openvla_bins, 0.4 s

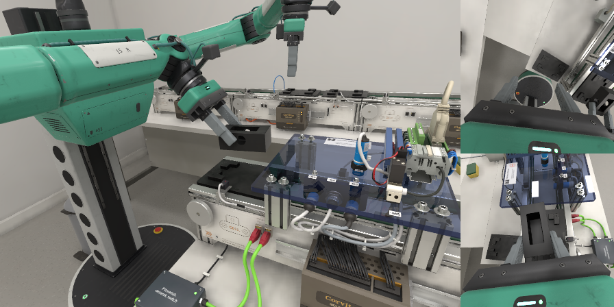R 9 -42 547, 67 74 8, -36 42 -83, 50. L 169 -228 700, 4 90 42, -25 42 -87, 76. Camera 426, -8 -90 -42

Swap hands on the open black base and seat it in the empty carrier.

133 119 152 123 86 99 93 93 161 95 127 87 116 176
